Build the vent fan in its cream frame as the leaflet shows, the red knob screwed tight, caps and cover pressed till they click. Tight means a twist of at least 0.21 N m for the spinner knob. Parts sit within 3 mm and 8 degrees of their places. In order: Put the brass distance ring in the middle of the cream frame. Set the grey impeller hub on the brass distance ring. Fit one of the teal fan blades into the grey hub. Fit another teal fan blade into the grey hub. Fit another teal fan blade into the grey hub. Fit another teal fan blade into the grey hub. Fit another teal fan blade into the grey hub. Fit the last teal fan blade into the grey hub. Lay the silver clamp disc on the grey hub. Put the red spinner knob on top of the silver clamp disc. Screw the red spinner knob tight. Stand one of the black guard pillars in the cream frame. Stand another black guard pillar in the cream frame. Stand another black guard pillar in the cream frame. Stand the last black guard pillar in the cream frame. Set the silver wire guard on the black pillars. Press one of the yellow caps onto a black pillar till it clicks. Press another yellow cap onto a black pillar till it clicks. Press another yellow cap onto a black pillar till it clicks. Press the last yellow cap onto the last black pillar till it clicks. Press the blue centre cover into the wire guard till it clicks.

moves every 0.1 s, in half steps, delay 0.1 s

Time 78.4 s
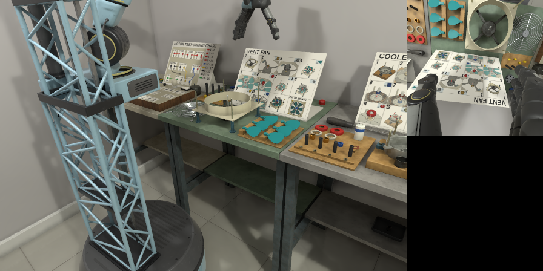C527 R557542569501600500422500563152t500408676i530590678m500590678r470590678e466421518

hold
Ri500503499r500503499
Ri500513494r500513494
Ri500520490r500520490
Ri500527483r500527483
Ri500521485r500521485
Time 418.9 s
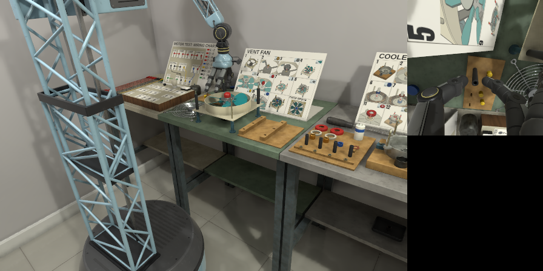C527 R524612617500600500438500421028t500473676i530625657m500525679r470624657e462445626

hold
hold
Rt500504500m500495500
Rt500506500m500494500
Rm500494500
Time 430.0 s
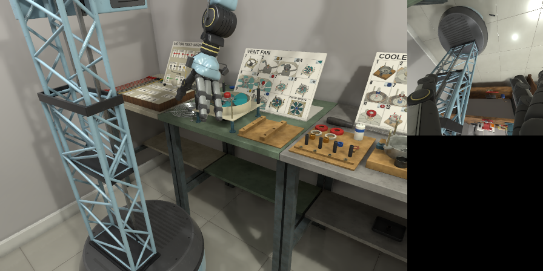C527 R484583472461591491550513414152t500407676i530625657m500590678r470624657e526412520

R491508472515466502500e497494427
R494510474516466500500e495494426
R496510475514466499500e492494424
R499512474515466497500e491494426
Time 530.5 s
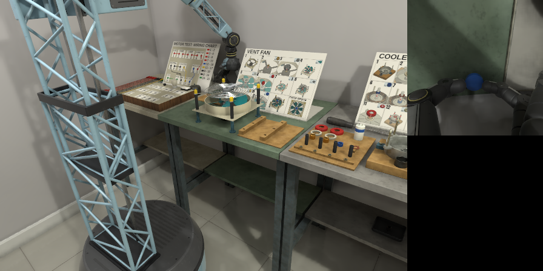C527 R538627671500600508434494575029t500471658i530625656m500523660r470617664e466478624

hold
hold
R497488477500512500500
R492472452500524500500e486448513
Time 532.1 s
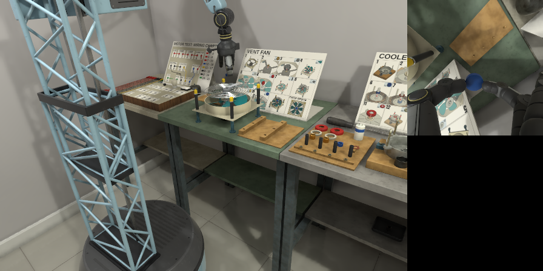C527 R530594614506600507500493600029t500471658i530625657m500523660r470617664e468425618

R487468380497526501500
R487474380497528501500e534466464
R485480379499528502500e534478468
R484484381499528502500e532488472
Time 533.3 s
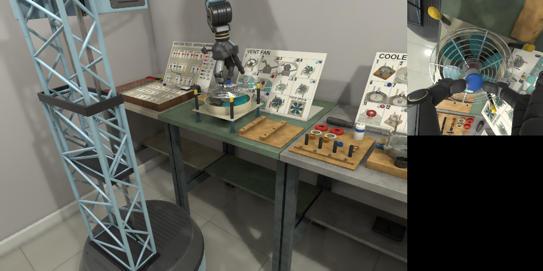C527 R522587551507600503548494588029t500471658i530625657m500523660r470617664e488420602

R500500500500500500500
hold
R500502500
R500508500503500502500
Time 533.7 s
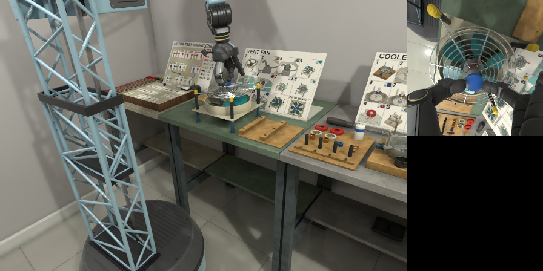C527 R522588551507600503548494588029t500471658i530625657m500523660r470617664e488421603

R500514500506500506500
R503514499
R503510499
R499508502
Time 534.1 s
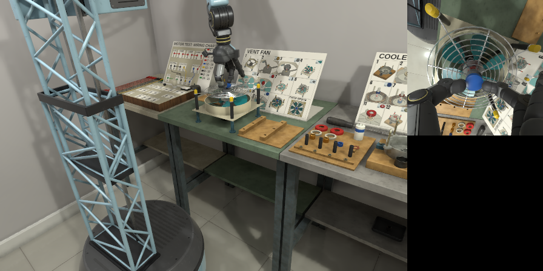C527 R522591551505600505548493587029t500471658i530625657m500523660r470617664e491423601

R497508501
R501510498
R501510498
R500512500
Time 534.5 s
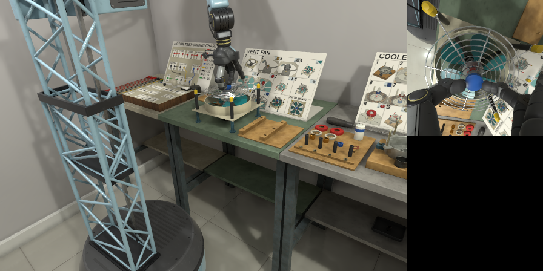C527 R522592551505600505548493587029t500471658i530625657m500523660r470617664e492425601

R500512500i500502498m500494497r500502498
R500512500
Rm500493498
Rm500493499r500503498
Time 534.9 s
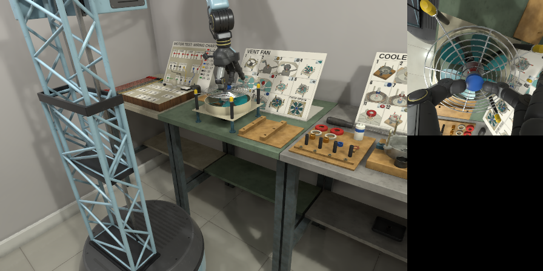C527 R522593551505600505548493587029t500471657i530626655m500524659r470615665e492425601

Rt500503500r500503498
Rt500502500m500495499r500502499
R502504501t500501500m500498500r500499501
R502498501t500499500m500501500r500498502
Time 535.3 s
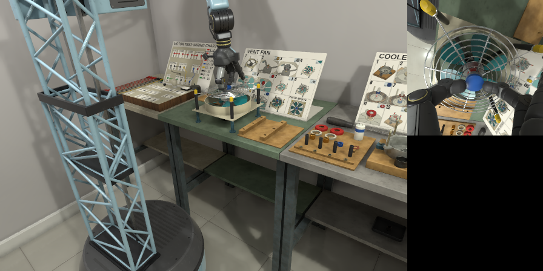C527 R522593551505600505548493587029t500471657i530627655m500524659r470617664e492426601

hold
R500498500t500499500m500502500
Rt500498500m500502500
Rt500496500i500499501m500504500r500504497
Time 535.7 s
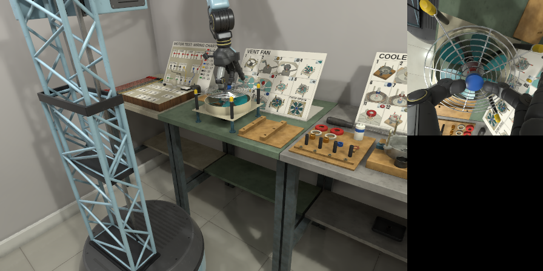C527 R522593551505600505548493587032t500470657i530627655m500526659r470613667e492425601

Rt500493501m500508501r500507494
R500496500t500491506i500498502m500510505r500506495
R500480500t500494504m500508505r500505496
R500458500t500497503r500505496
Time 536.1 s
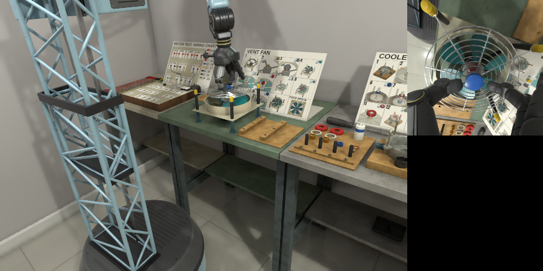C527 R522592551505600505548493587048t500463660i530626656m500535663r470616665e492425601

R500430500r500505496
R498412499r500505495
R500418500r500505496
R499438502t500499500r500505496
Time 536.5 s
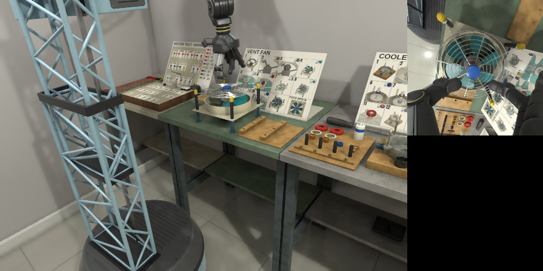C527 R522578551505600505548493587052t500461662i530625657m500537664r470620661e488412598

R500468500
R500488500r500503497
Rr500501499
hold
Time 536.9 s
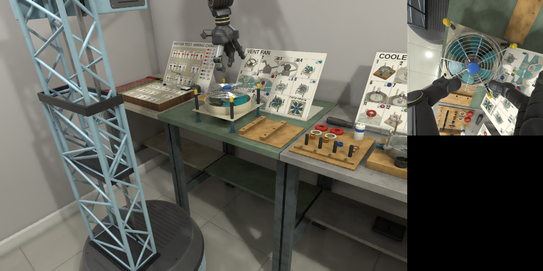C527 R522571551505600505548493587053t500460662i530625657m500537664r470625657e485403596

hold
hold
hold
hold
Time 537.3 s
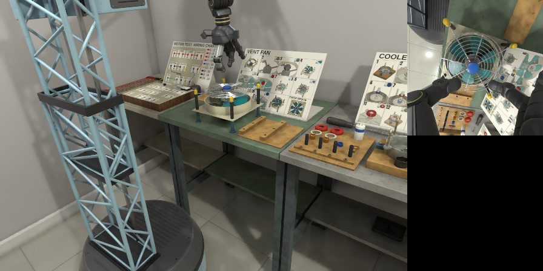C527 R522572551505600505548493587053t500460662i530625657m500537664r470625657e485403596

hold
hold
hold
hold
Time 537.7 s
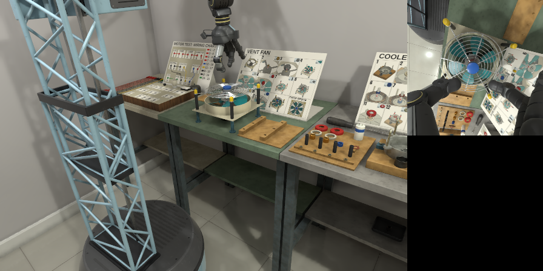C527 R522572551505600505548493587053t500460662i530625657m500537664r470625657e485403596

done
